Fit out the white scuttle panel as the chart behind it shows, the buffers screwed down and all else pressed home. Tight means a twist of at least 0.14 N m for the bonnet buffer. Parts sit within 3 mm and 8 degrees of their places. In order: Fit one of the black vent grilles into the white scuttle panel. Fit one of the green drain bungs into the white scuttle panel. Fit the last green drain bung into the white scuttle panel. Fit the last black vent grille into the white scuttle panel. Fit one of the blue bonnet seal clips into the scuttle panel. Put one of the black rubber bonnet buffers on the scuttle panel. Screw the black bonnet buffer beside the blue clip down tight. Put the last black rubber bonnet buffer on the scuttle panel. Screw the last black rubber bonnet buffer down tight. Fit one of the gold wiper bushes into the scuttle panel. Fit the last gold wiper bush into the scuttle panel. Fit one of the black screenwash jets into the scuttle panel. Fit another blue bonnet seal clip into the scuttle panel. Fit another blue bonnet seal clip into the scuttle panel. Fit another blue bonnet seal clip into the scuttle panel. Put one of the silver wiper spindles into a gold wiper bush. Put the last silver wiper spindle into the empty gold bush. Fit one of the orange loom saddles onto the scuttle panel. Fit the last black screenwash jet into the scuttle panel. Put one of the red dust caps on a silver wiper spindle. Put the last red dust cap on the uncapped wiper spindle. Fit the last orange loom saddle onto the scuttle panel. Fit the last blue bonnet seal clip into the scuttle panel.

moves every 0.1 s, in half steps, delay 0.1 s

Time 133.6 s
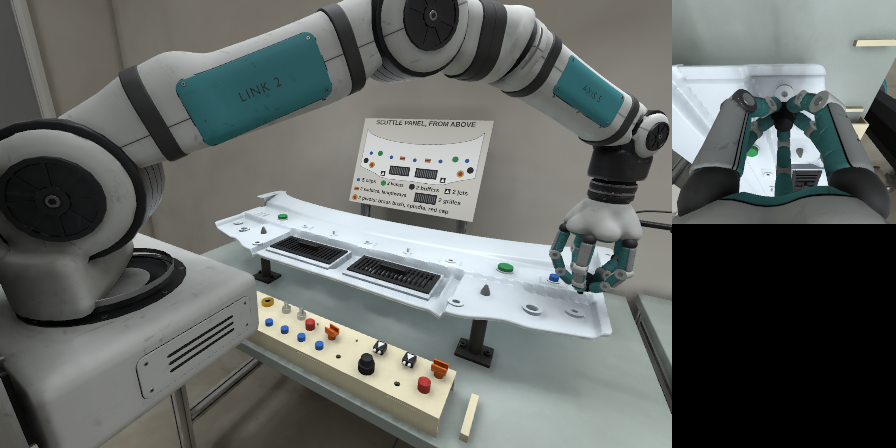C519 R611569379500600501400500496023t500481646i518494645m512515646r488516646l481494645e517478349

hold
R498498499
R498500499
R498508499
R496516499
R496526499
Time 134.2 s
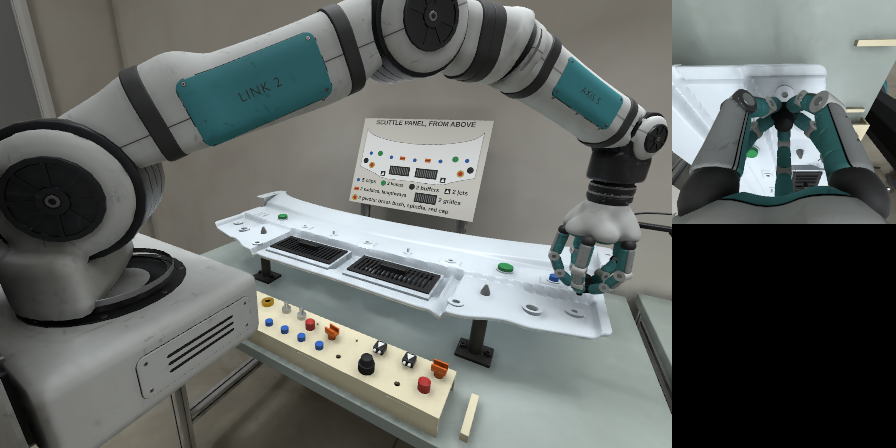C519 R611571379500600501400500496023t500481646i518494645m512515646r488516646l481494645e518478349

R498532499
R498526499
R498516499
R496512499
R496510499
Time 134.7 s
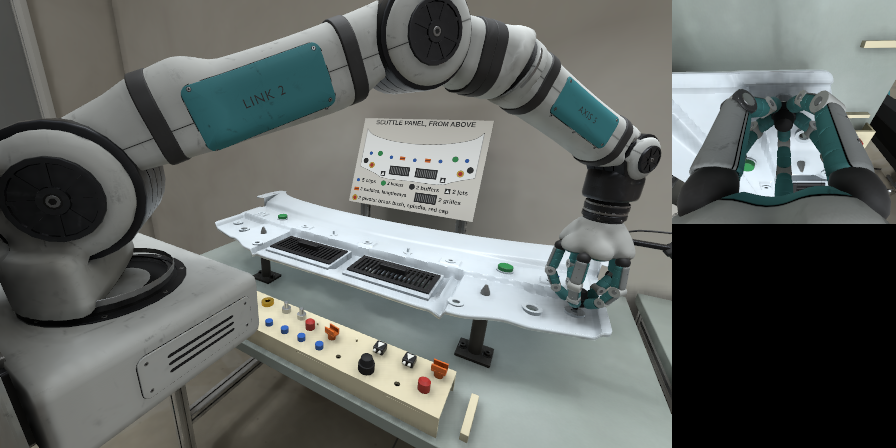C519 R611578378500600501400500496023t500481646i518494645m512515646r488516646l481494645e519481349

R498510499
R498510499
R496506499
hold
R496506501498500500500
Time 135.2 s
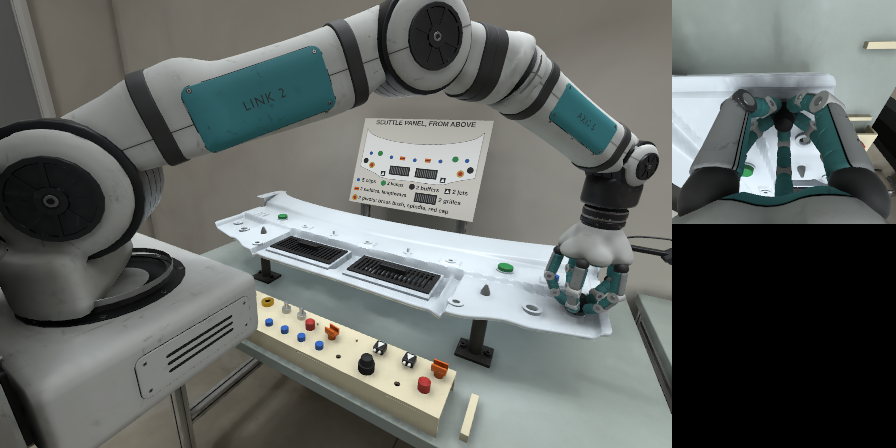C519 R611579378501600501400501496023t500481646i518494645m512515646r488516646l481494645e519482349

hold
hold
R498506499500544500500
R498506499500586500500
R498506499500602500500
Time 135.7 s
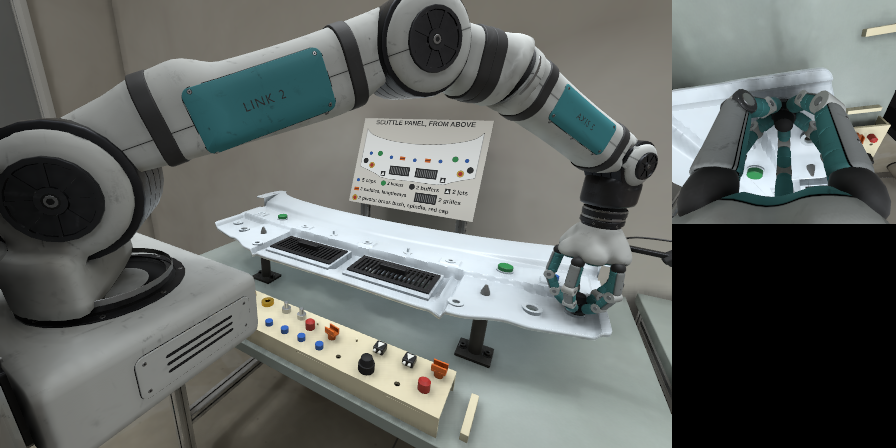C519 R611579378500600500404500527023t500481646i518494645m512515646r488516646l481494645e519482350

R498504499500604500500
R498504499500604500500
R498504500500604500500
R498504500500604500500
R498504499500604500500i467512473m474471471r524470470
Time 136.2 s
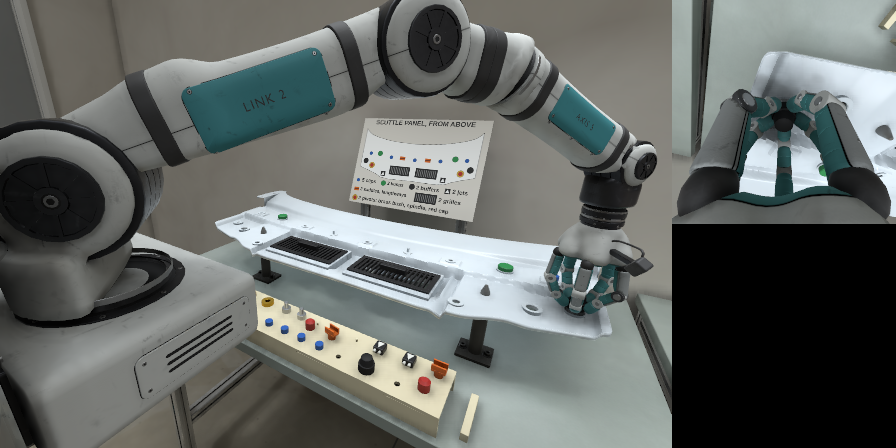C519 R611579378500600500468500595023t500481646i518494645m512515646r489516646l481494645e519482350

R498504499500604500500
R498504499500604502500
R498504499500604502500
R498504499500604500500
R498504499500604500500
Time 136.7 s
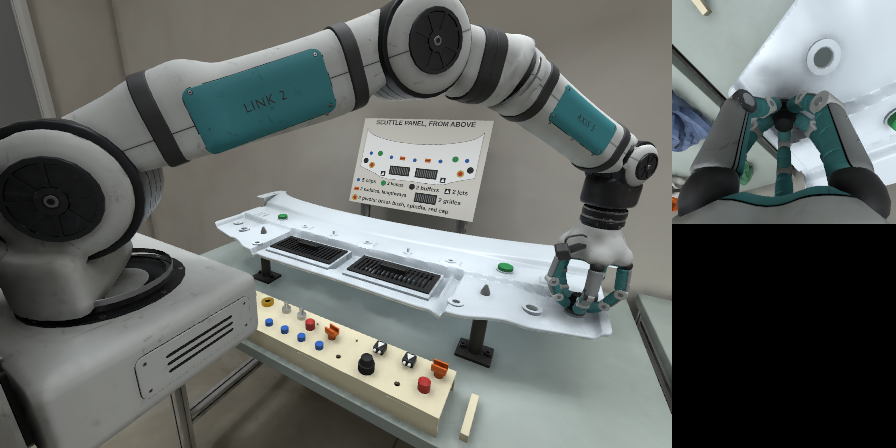C519 R611580378500600500561500579023t500481646i518494645m512515646r489516646l481494645e519482350

R498502499500604500500
R500502498500604500500
R500502498500604500500
R498502499500606502500
R498502499500606502500
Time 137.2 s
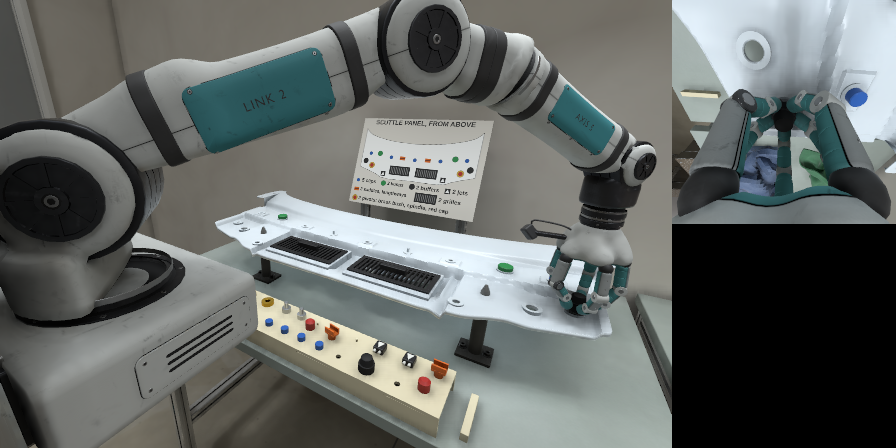C519 R611580379500600500600500493023t500481646i518494645m512516646r488516646l481494645e520483350

R498502499500604500500
R498502499500604500500
R498502499500604500500
R497502497500604500500
R497502497500604500500
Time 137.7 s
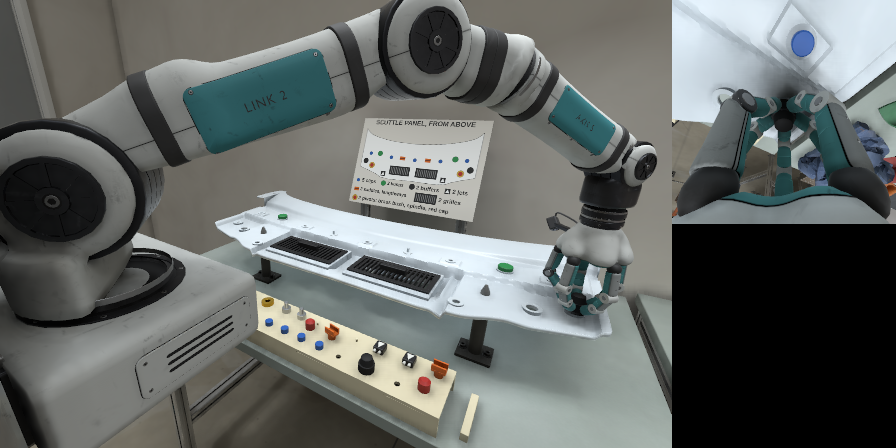C519 R611580379500600500550500413023t500481646i518494645m512515646r489516646l481494645e520483350

R498502499500604500500
R498500499500604500500
R498500499500604500500
R498500499500604500500
R498500499500604500500
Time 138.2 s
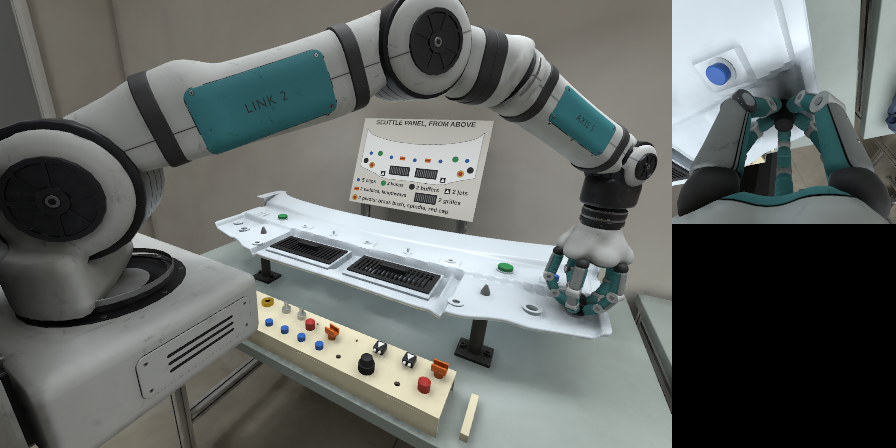C519 R611580378500600500456500410023t500481646i518494645m511516646r488516646l481494645e520483350

R498500499500604500500
R496500499500576498500
R496500499500534498500
hold
hold
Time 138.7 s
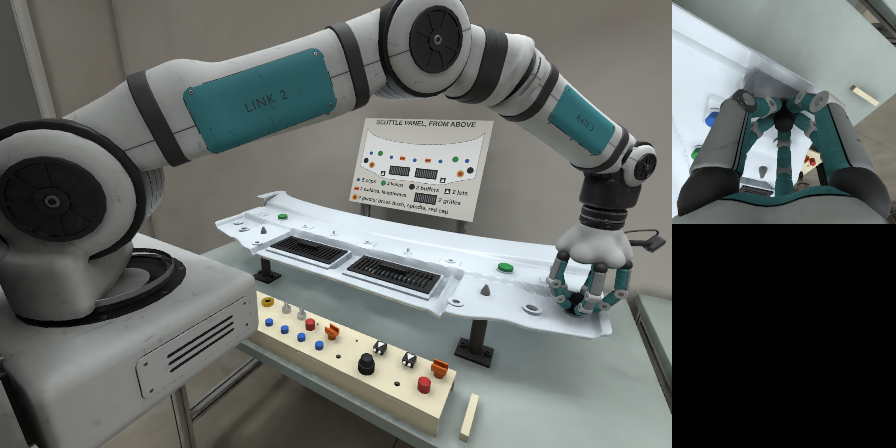C519 R611580378500600500416500446023t500481646i518494645m512516646r488516646l481494645e519483350

Rt500520488i475509483m481478481r518477481l526509483
Rt500506497i492503496m494493496r506492496l508503496
Rt500499500i500500501m500500501r500500501l500500501
Ri501500500m500501500r500501500l499500500
Rt500500499
Rt500500499i500500499m500500499r500500499l500500499
Rt500497499i502499499m501502499r499502499l498499499
Rt500494500i505498499m504505499r497504499l495498499
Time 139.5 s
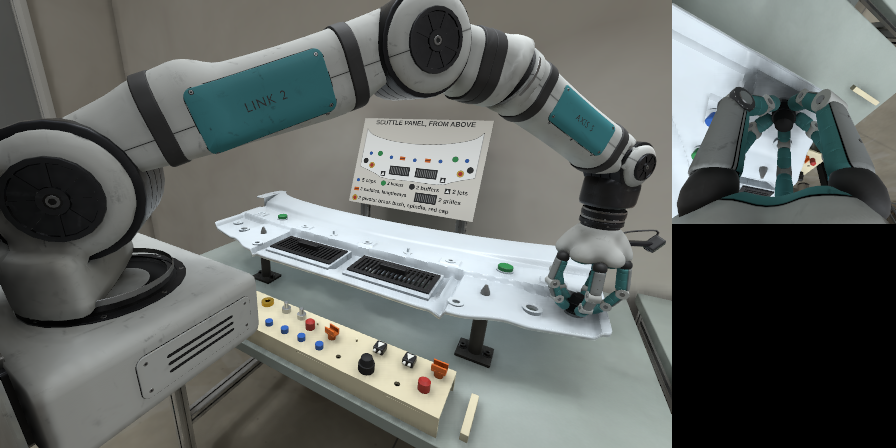C519 R611580378500600500416500446029t500478645i521493646m513518647r487518646l479493646e519483350

R498498499t500494501i507498501m504506500r496505500l493498501
Rt500497501i504499501m502504500r497503500l496499501
R498496499500490500500r499501501
R498496500500452500500
R498498500500414500500
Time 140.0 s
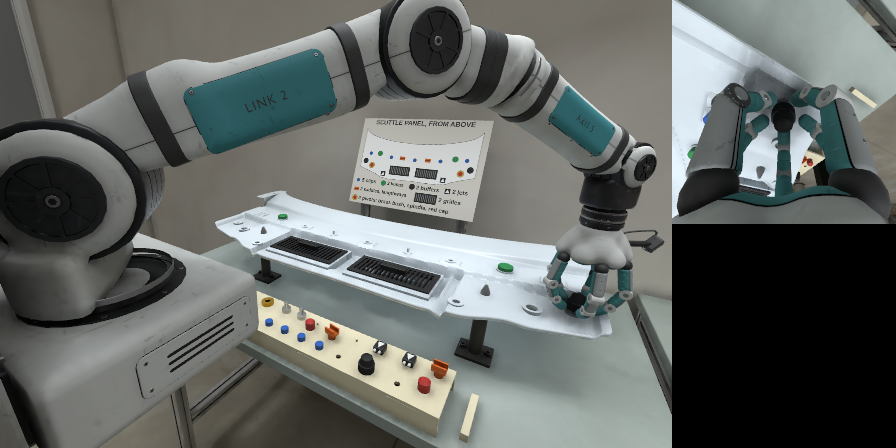C519 R611580378500600500425500433039t500473646i526492646m516523646r484522646l473491646e520483350

R496498499500398500500
R496498499502396500500
R498496499502394500500
R498496499500394500500l500500501
R498496499500396500500
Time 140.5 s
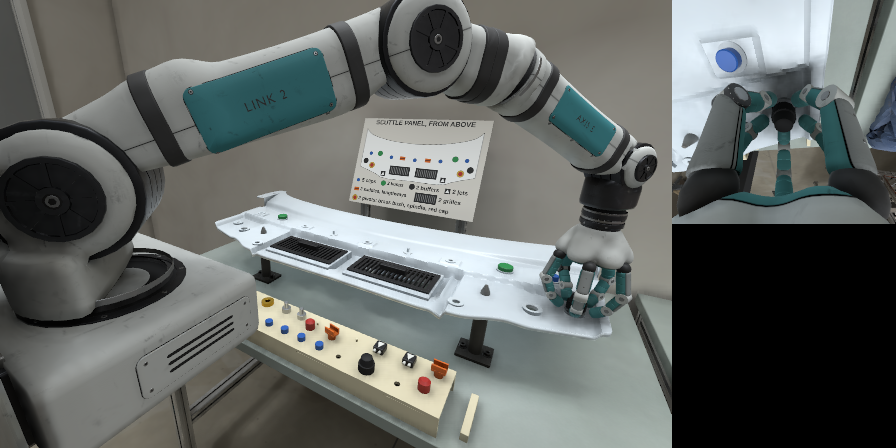C519 R611580378500600500515500401039t500473646i526492646m516523646r484522647l473491646e519482349

R498498500500396500500
R498498499500396500500
R498498499500394500500
R498498499500394500500
R496498501500396500500
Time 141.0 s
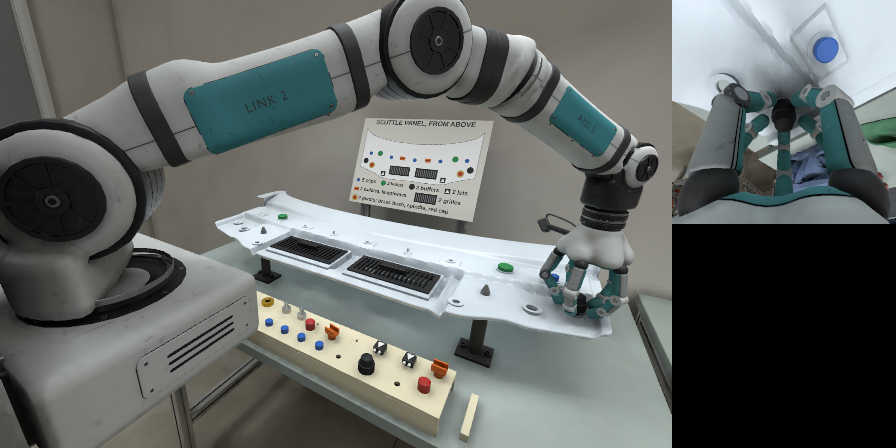C519 R611580378500600500591500459039t500473646i526492646m516523646r484522647l473491647e520483349

R496498501500396500500
R498496499500396500500
R498496499500396500500
R498498499500394500500
R498498500500394500500
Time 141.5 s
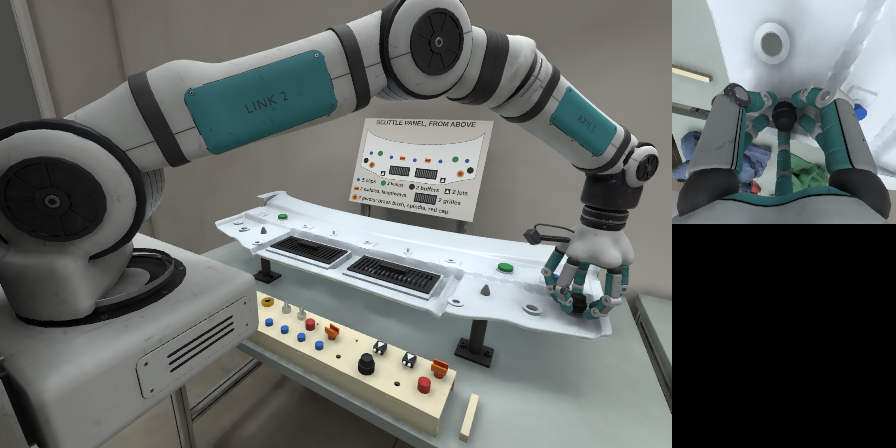C519 R611580378499600500584500555039t500473646i526492646m516523646r484522647l473491647e520483350

R496498501500396500500
R496498499500396500500
R498496499500396500500
R498496499502394500500
R496498499502394500500
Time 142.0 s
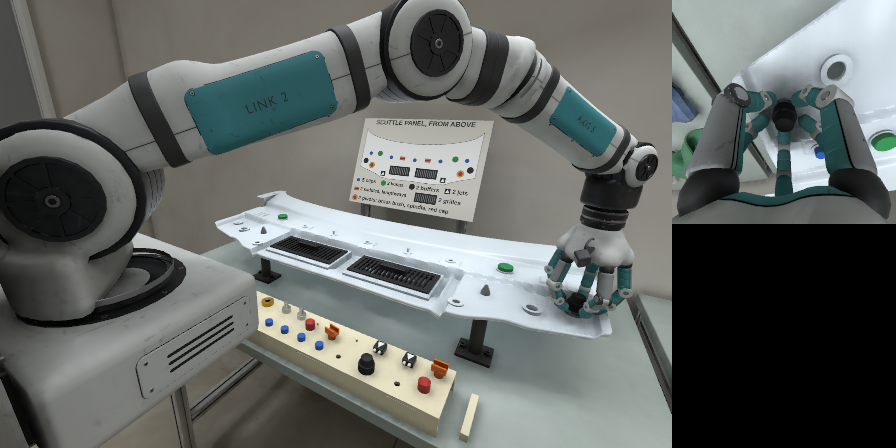C519 R611580378499600500499500600039t500473646i526492646m516523646r484522647l473491647e520483350

R498498499500404498500t500501501m500499501r501498500l502501500
R498498500500440498500t500504501i496501501m498497501r503496500l506502500
Rt500505500m498496500r503496500
Rt500506500m497495500r503496500l506502500
R498496499500500500500t500506500i494502500m497495500r503496500l506502500
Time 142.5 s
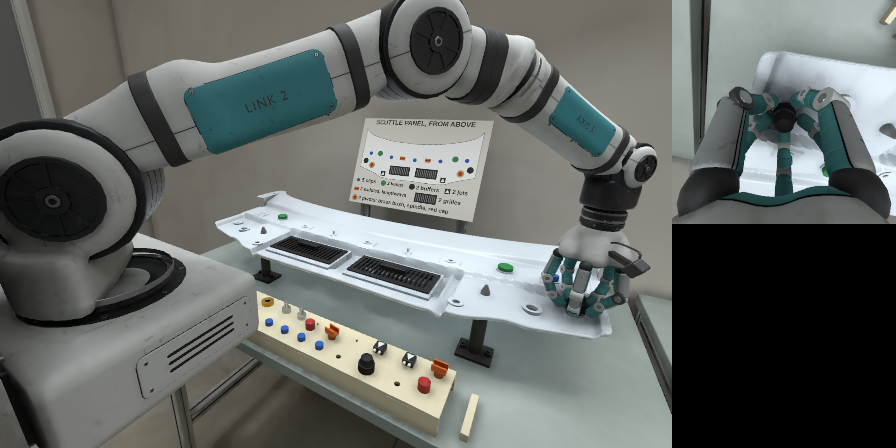C519 R611580378500600500454500589030t500478647i523493647m514519647r487518647l479493647e520483350

Rt500506500i494502500m497496500r503496500l506502500
Rt500500499i494502499m499499499r501499499l502500499
Rt500508496i491503495m494492495r506492495l510503494
Rt500519490i477507485m485479485r515479485l525508484
Rt500528482i466511473m478470473r522470473l536511472
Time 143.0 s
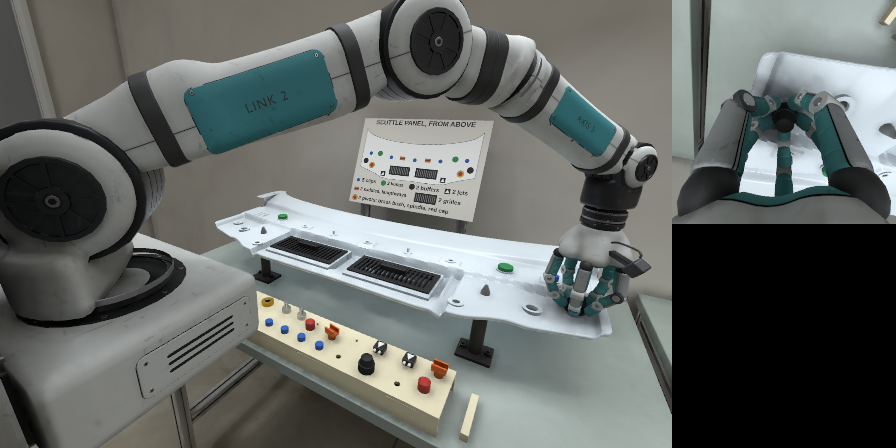C519 R611580378500600500454500589025t500481647i519494647m512517647r488517647l481494647e520483350

R496496499500508500500t500529480i463512469m477468469r523468469l538512468
R496496499500544500500i464512470m477468470
R496496499500584500500l537511469
R496496499500602500500
R496496501500604500500
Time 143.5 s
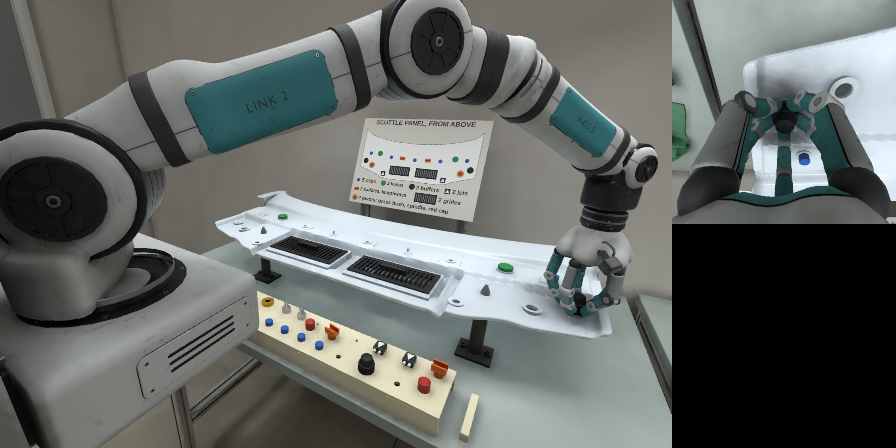C519 R611580378500600500505500600023t500482646i519494646m512517646r489516646l482495646e520483350

R496496501500604500500
R498496500500606500500
R498496500500606500500
R498494500500606500500
R498496500500604500500
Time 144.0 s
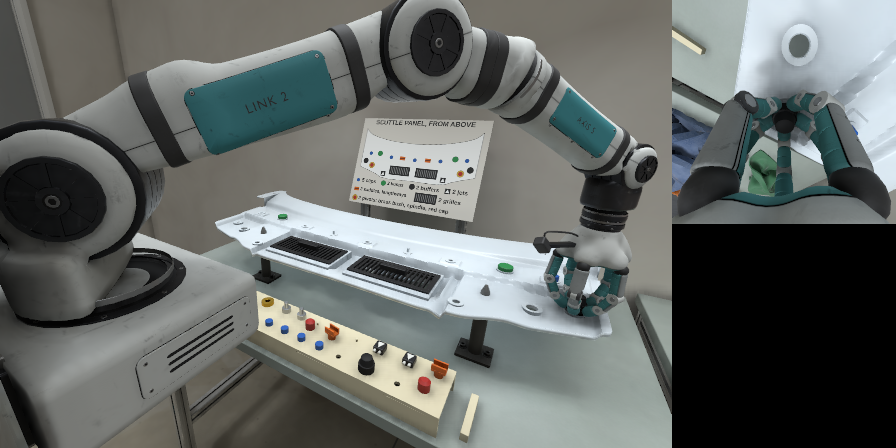C519 R611581378499600500587501550023t500482646i519494646m512517646r489516646l482495646e520483350

R498496500500604498500
R498496500500606498500
R500496500500606500500
R500494498500604500500
R500494498500604498500
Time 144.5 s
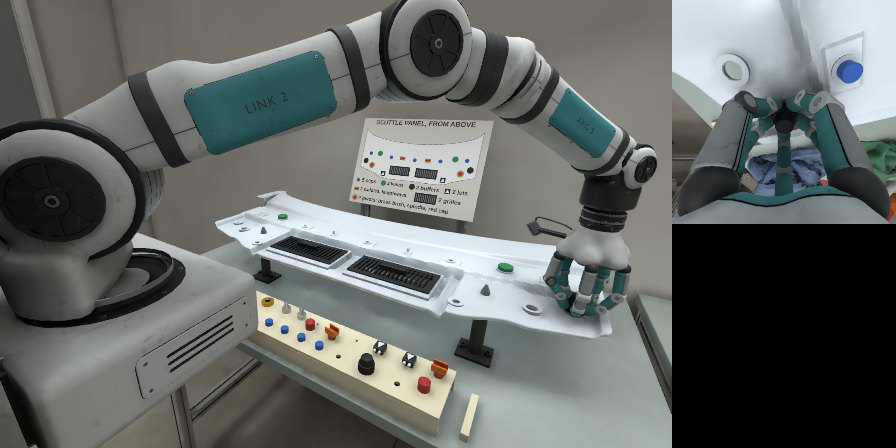C519 R611581378499600500589501454023t500482646i518494646m512517646r488516646l482495646e520483350

R500496498500606498500
R500496498500606500500
R500496498500604500500
R500496498500604498500
R498494499500606498500i465513471m478468471l537512470
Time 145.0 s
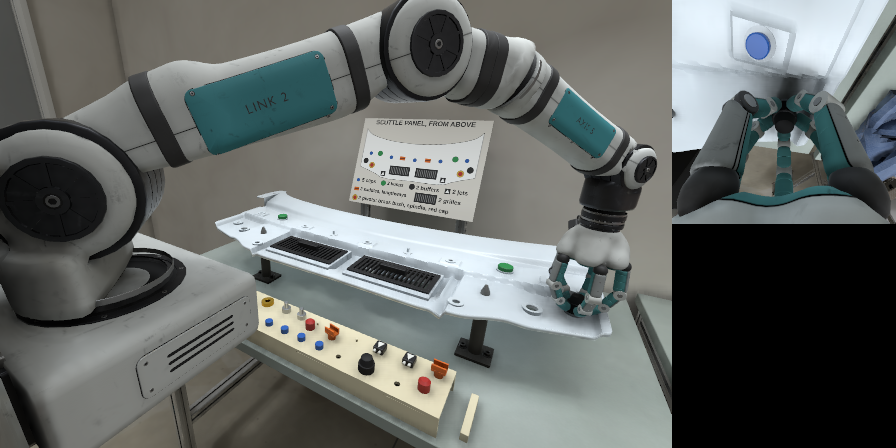C519 R611581379500600500509500400023t500482646i518494646m512517646r488516646l482495646e520483350

R497494497500606500500
R499496496500606500500
R497496497500604500500
R497496497500600500500
R497496497498566500500
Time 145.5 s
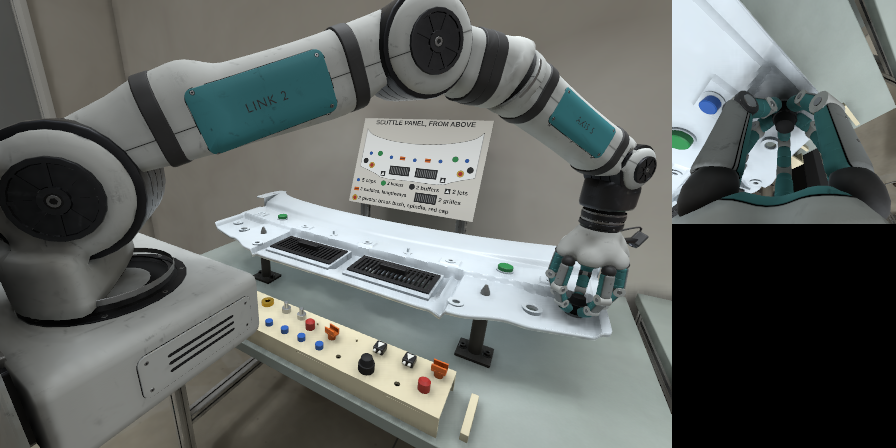C519 R611581379500600501422500438023t500482646i519494646m512517646r489516646l482495646e520483349

R497494497498524500500
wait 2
Rt500516491i478508486m487480486r514480486l523507486
Rt500502499i498501499m499498499r502498499l503501499
Rt500499500i501500500m500501500r500501500l499500500
hold
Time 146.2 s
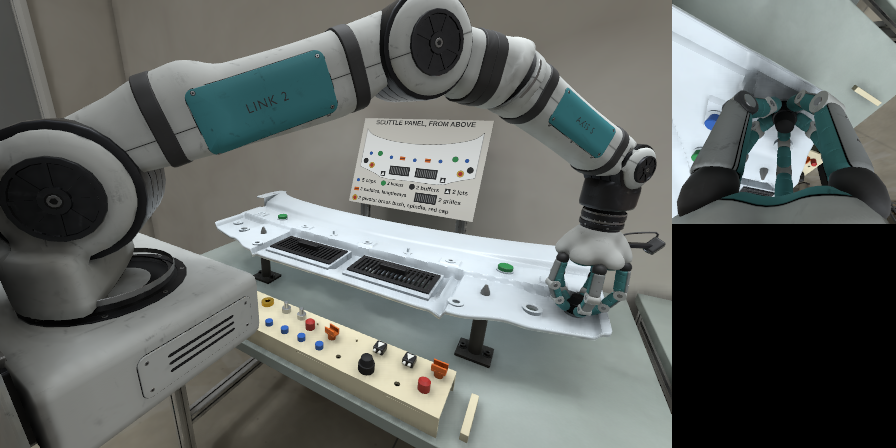C519 R611581379500600500416500446026t500480647i520493647m513518647r488517647l481494647e520483350

Rt500500499i500500499m500500499r500500499l500500499
Rt500500499i500500499r500500499l500500499
Rt500497499i504499499m503503499r498503499l497499499
Rt500494499i506498500m504505500r497505499l494498499
Rt500493500m503504501r497505500
Rt500497500i502499501m501501501r499502501l497499500
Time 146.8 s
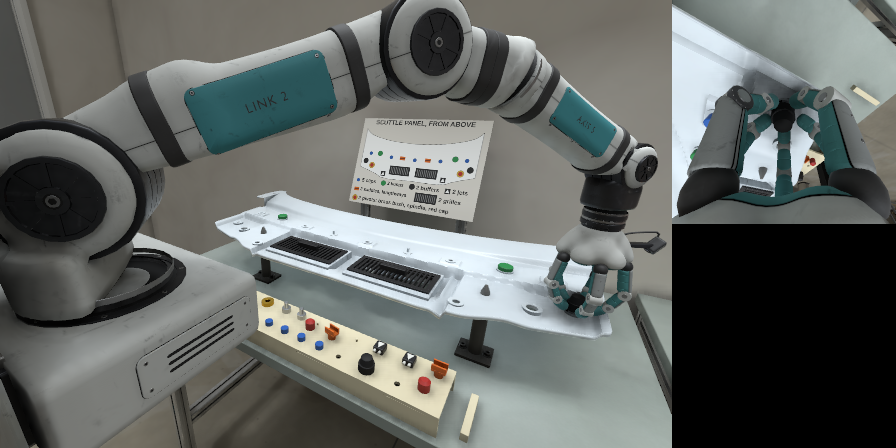C519 R611580378500600500416500446038t500473646i525492646m516522646r484522646l475492646e520483349

R496498501500480500500
R496498501500438500500t500501500
R498498499500406500500l501500500
R498498499502396500500
R498498499502396500500
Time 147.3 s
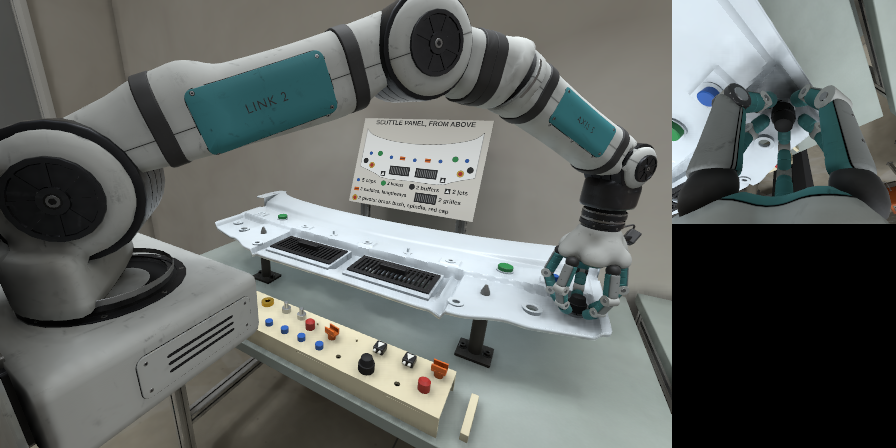C519 R611581378500600500462500407038t500473646i525491647m516522647r484522647l474492646e520483350

R496498499500396500500
R496496499500396500500
R498496500500394500500
R498496500500394500500
R498498499500396500500
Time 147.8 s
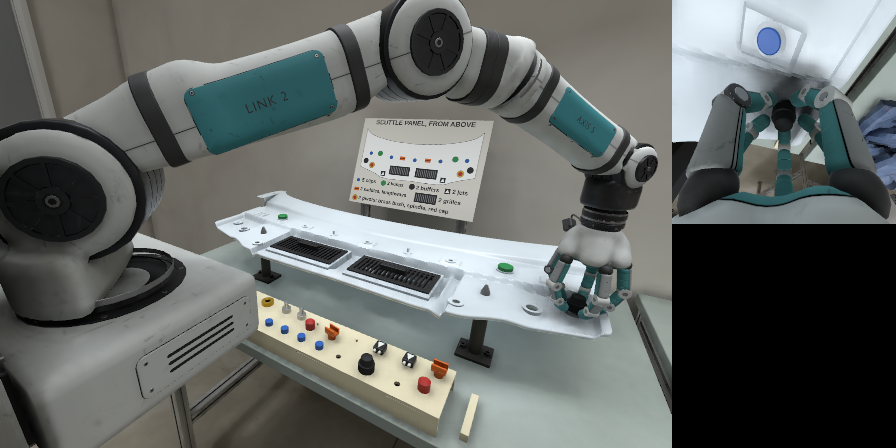C519 R611580378500600500558500418038t500473646i525491647m516522647r484522647l474492646e520483350

R498498499502396500500
R498498499502396500500
R496498499500396500500
R496498499500394498500
R498496500500394500500
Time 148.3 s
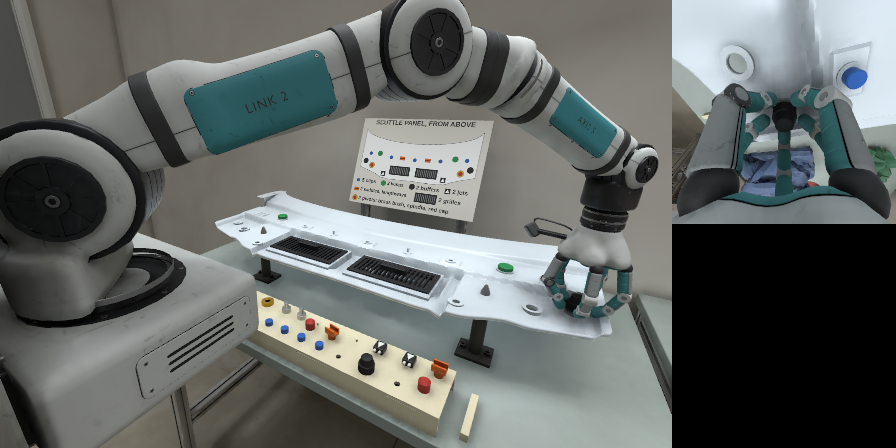C519 R611581378500600500600500504038t500473646i525491647m516522647r484522647l474492646e520483349

R498496500500396500500
R498498499500396500500
R498498499500394500500
R498496499500394500500
R496498501500396500500
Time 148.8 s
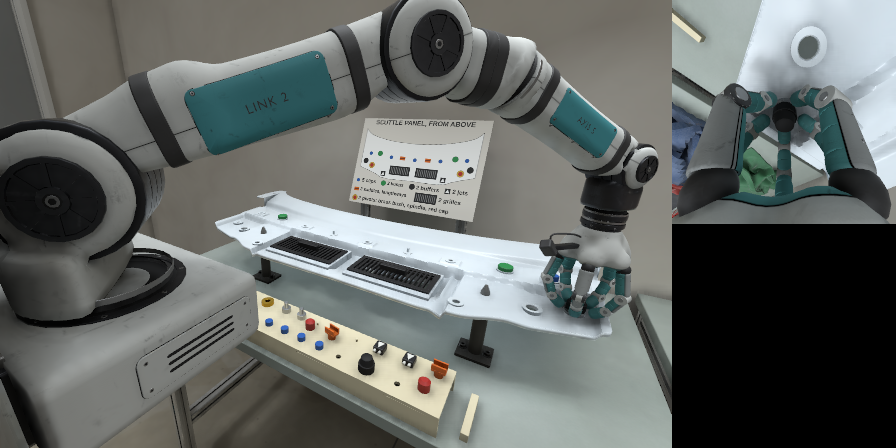C519 R611580378499600500550500587038t500473646i525491647m516522647r484522647l474492646e520483350

R496498501500396498500
R498498499500396498500
R498496499500396500500
R498496499500412500500t500502500i497501500m498497500r502497500l502500500
R496498499500452500500t500504500i495502500m497496500r503495500l504501500
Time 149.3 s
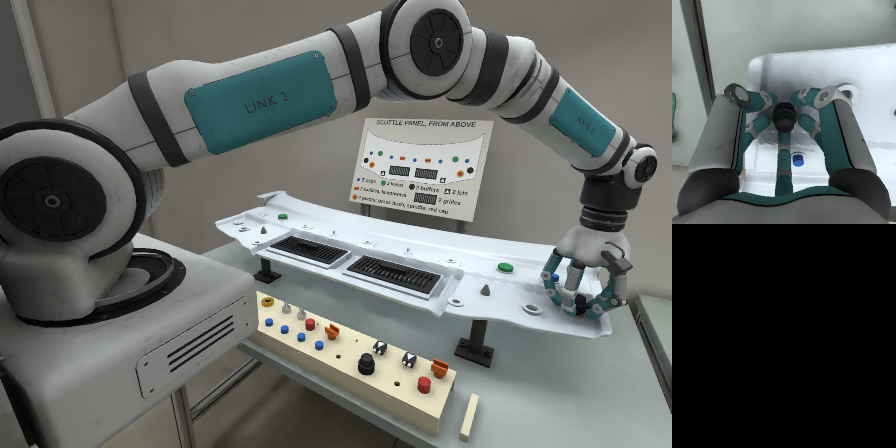C519 R611580378500600500459500591037t500473646i525491647m515521647r485522647l475492646e520483350

Rt500504500i495502500m497496500
R498496500t500504501i495502500m497495500r503495500l504501501
R498496500t500504500i495502499m497495499r503495499l504501500
Rt500505500i499501499m499499499r500499499l505502500
Rt500501499i498501499m498498499r502498499l502501499
